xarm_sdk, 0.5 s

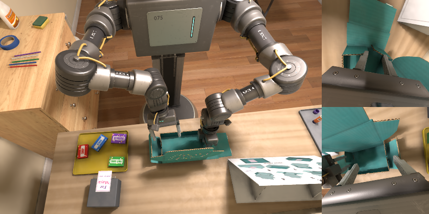R 500 -69 1006, 39 15 -91, 1 -99 -16, 99. L 527 116 908, 24 0 -97, 97 1 24, 41. Base. Camera 793 -97 1775, -49 2 -87, 9 100 -3
right.set_servo_cartesian([500.1, -68.8, 1006.3, -170.1, -23.0, -3.2])
right.set_gripper_position(767)
left.set_servo_cartesian([526.9, 115.8, 908.2, 166.2, 0.1, 90.9])
left.set_gripper_position(313)
base.move(0.0, 0.0, 0.0)

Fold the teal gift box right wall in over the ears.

right.set_servo_cartesian([534.8, -149.7, 967.2, -146.6, -21.7, -13.3])
left.set_servo_cartesian([526.4, 115.5, 895.4, 167.4, 0.2, 90.7])
left.set_gripper_position(331)
base.move(-0.1, 0.0, 0.0)
